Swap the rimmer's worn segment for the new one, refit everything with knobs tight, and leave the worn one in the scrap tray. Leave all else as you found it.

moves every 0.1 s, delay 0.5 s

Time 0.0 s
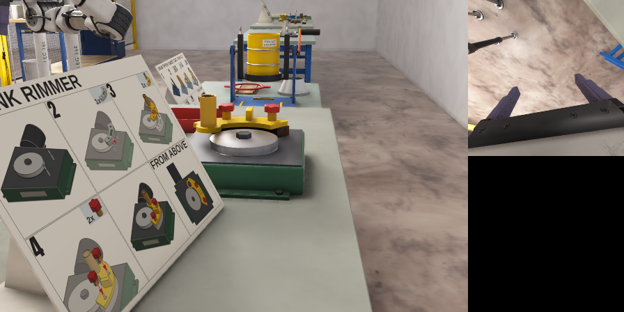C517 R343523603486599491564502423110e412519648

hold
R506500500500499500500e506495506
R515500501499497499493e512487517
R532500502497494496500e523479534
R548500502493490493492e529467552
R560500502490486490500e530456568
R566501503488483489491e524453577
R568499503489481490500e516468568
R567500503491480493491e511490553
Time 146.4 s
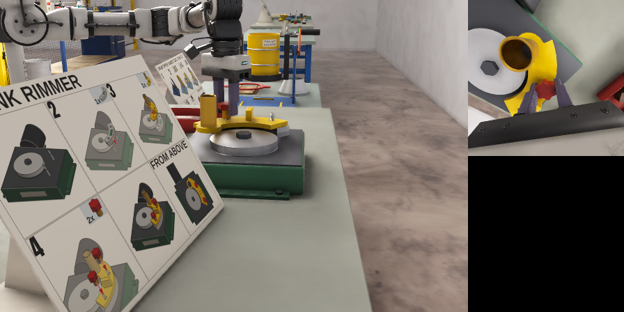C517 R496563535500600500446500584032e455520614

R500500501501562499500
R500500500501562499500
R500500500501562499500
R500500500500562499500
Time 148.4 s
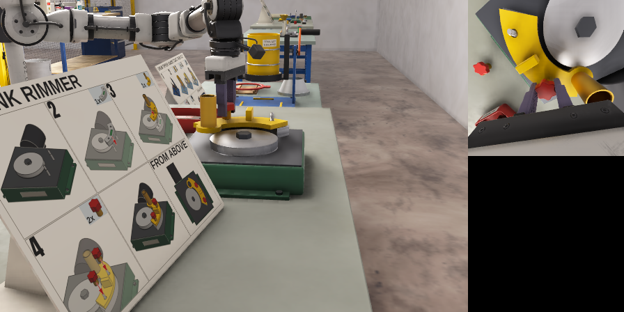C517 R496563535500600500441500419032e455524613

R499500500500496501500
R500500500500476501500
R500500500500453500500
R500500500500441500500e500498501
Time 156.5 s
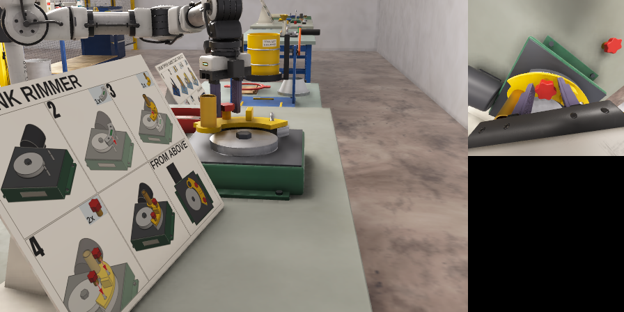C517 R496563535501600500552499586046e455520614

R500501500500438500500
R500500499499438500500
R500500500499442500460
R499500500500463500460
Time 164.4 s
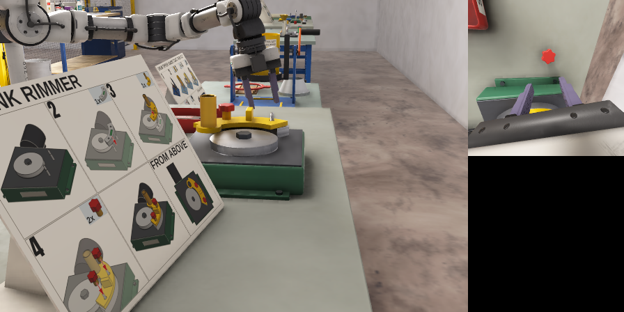C517 R521566561514599498592488537051e450526625

hold
hold
R500500501
R500502501500501499496
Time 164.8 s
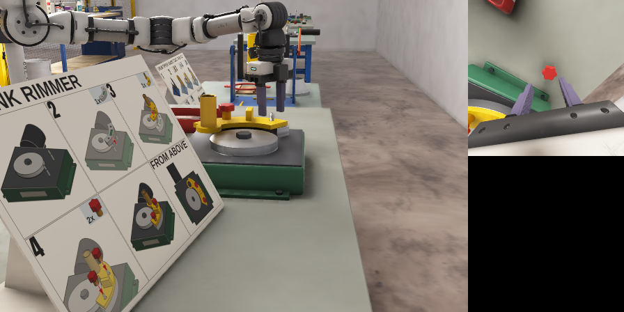C517 R525572567501600500572499569051e452527620

R500510501
R500520500500502500500
R500528501
R500530500
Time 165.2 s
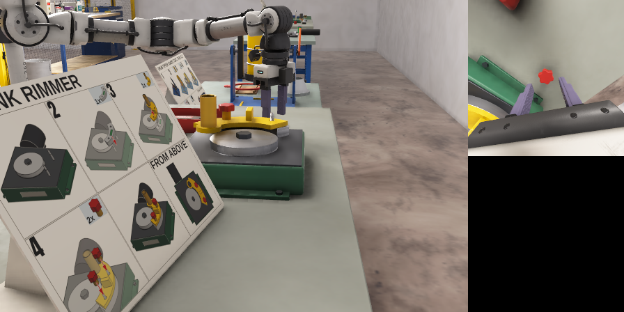C517 R526573568500600500567500574051e452528619

R500523500
R500514500
R500506500
hold
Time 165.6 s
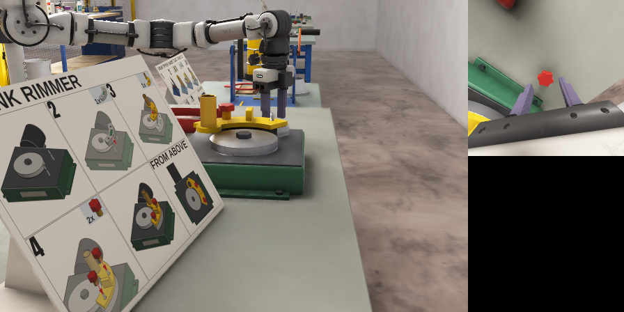C517 R526578568500600500569500573047e452531620

hold
R500500500500500500460
R500500500500500500460
R500500500500500500460
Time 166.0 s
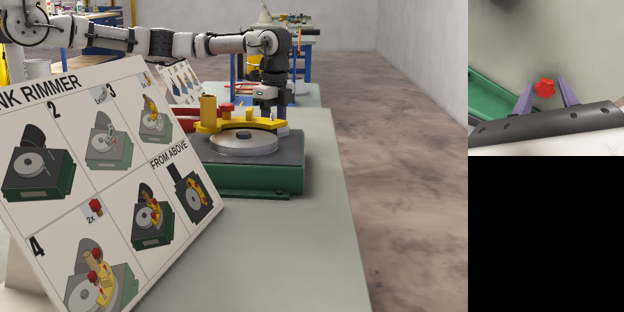C517 R526586569500600500569500573047e451535619

R500500500500500500460
R500500500500500500468
hold
hold
hold
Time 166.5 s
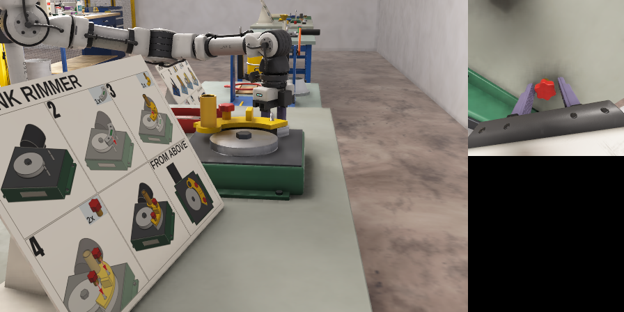C517 R526587569500600500569500573032e451535619

R500491500500499500500e501491502
R500481498500495499500
R500473492499483496500
R500471486497471492500
R501473482495464489500
R501476480493461489500e498501504
R501479478491459490500e499502501
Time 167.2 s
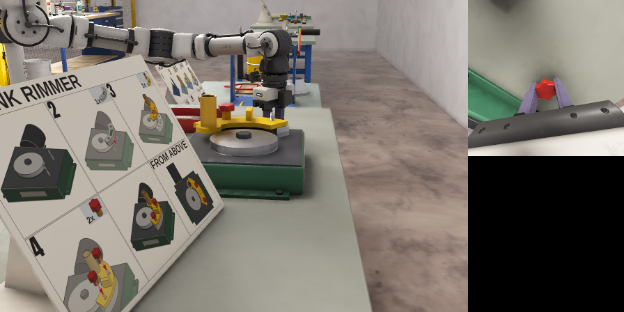C517 R526585568500600500568500573031e452532620

R500480478490457492500e501502497
R499482478488455495500e503505492
R499482477488454499500e506503485
R498482477488454503500e508501480
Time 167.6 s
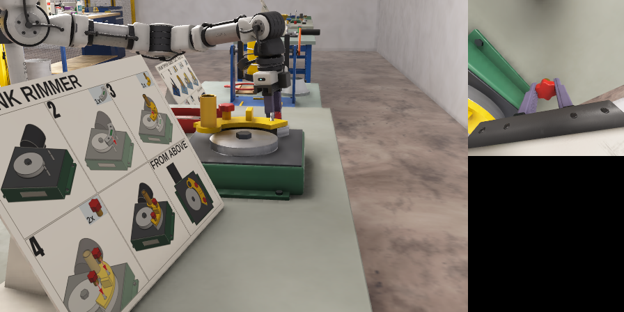C517 R526572562515599498526499597031e451532622

R497483476489454505500e509497477
R496484477491455508500e510494473
R495485476493457511500e512488468
R495486476496459513500e512473469
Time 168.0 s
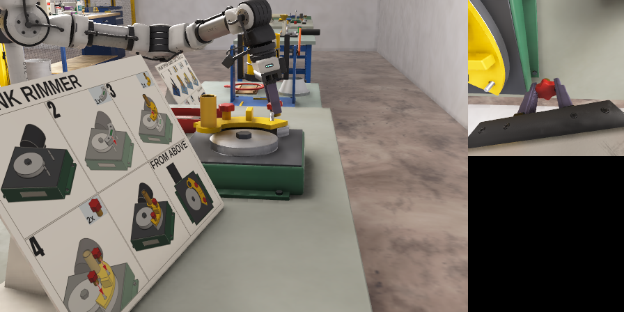C517 R526566554524597495473511595031e452533619

R495486476499461512500e511463470
R495487476500465510500e508465472
R495491477500471508500e505477474
R497500484500481504500
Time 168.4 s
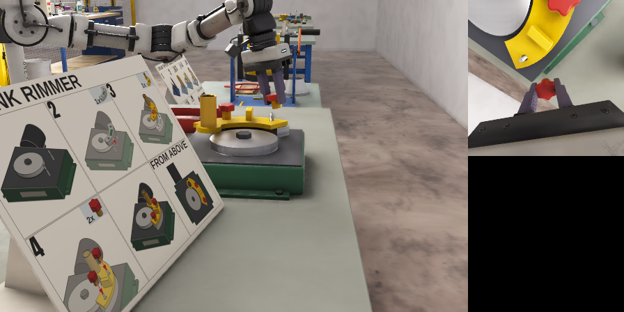C517 R524559544518598496420517558031e456531608

R499508492500491501500
R500509498500497500500
hold
hold
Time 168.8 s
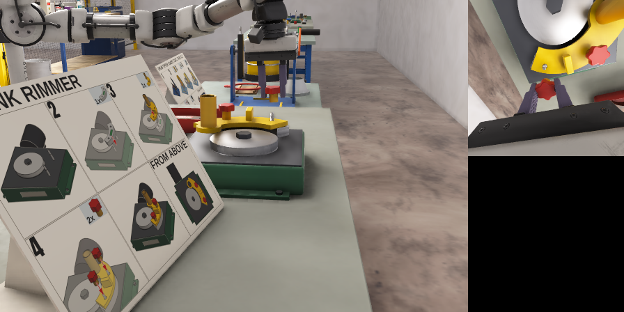C517 R522553534503600500401503510031e460518596

hold
R500501500
R499502499
R499503499
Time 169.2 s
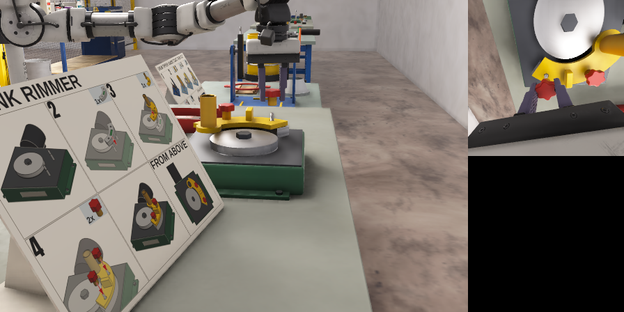C517 R521555531501600500400501497031e460519594

R499505500
R499506500
R500506500
R500506500
R500506500
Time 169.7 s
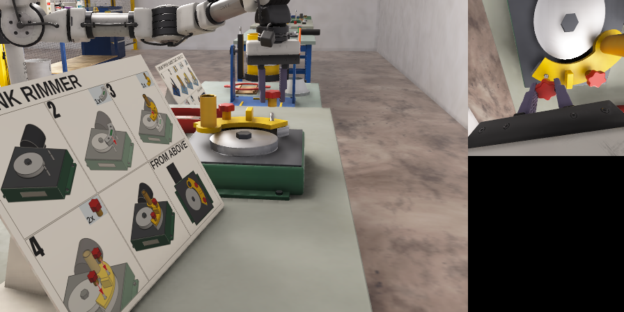C517 R521556531501600500400501497031e460519594

R500506500
R500506500
R499507500
R500506500
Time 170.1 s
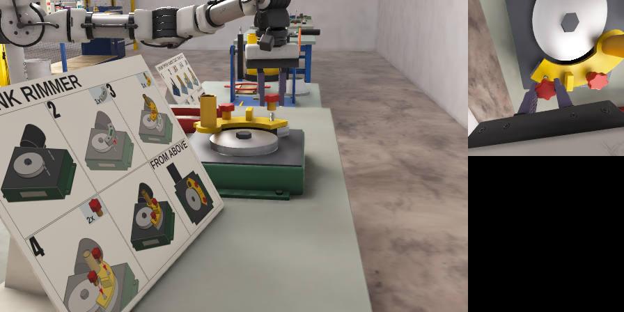C517 R521559531501600500400501497031e460521594

R500504500
hold
R499501500
hold
